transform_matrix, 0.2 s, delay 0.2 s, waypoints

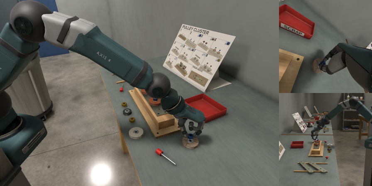R 167 -648 44, 0 0 -100, 14 -99 0, 5, tips 16 33 124, 15 62 124, 7 45 62. Base. Camera -323 -593 505, 84 20 -51, 19 -98 -7
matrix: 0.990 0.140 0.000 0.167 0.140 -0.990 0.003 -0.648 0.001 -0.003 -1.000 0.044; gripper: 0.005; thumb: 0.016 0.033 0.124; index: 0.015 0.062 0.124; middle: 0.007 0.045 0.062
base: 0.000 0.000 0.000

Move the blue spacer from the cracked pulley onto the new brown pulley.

matrix: 0.990 0.141 0.000 0.168 0.141 -0.990 -0.005 -0.648 -0.001 0.004 -1.000 0.051; gripper: 0.000; thumb: 0.017 0.043 0.121; index: 0.017 0.052 0.121; middle: 0.006 0.045 0.062
base: 0.000 0.000 0.001
